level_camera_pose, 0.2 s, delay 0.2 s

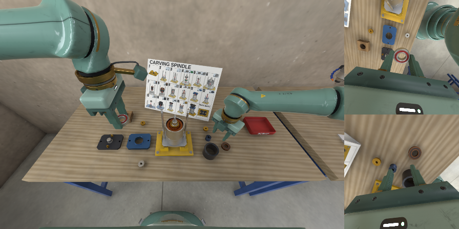R 226 467 294, 0 100 0, 63 0 -77, 46. L -152 258 216, -1 100 -1, 2 -1 -100, 40. Base. Head 0 48. Camera 547, 0 74 67, 100 0 0
R556617323500600500563500423046 L462565304499600499502499400040 B500500500 E500500

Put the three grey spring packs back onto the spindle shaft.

R549619328500600500595500469046 L485562315500600500502500400030
